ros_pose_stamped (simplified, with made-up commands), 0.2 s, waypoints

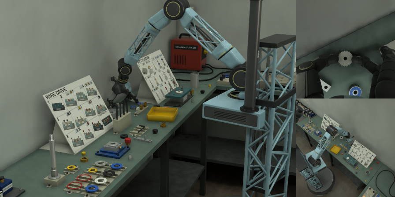R 821 93 7, 33 -17 -93, -29 -95 8, 34, tips 0 -31 157, 30 108 169, 0 27 159, -30 118 163. Base. Camera -812 2098 809, 55 -78 -28, -82 -57 -1
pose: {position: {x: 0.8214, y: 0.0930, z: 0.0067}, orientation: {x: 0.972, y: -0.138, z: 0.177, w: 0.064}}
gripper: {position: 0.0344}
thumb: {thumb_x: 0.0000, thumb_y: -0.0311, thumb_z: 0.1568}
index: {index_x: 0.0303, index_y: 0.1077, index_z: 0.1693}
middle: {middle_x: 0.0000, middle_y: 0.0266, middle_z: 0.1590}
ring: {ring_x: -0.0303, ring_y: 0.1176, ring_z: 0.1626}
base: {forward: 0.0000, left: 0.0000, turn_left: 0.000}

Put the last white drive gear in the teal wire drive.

pose: {position: {x: 0.8215, y: 0.0932, z: 0.0145}, orientation: {x: 0.973, y: -0.142, z: 0.172, w: 0.065}}
gripper: {position: 0.0195}
thumb: {thumb_x: 0.0000, thumb_y: -0.0244, thumb_z: 0.1547}
index: {index_x: 0.0303, index_y: 0.0997, index_z: 0.1733}
middle: {middle_x: 0.0000, middle_y: 0.0167, middle_z: 0.1559}
ring: {ring_x: -0.0303, ring_y: 0.1101, ring_z: 0.1681}
base: {forward: 0.0000, left: 0.0000, turn_left: 0.001}
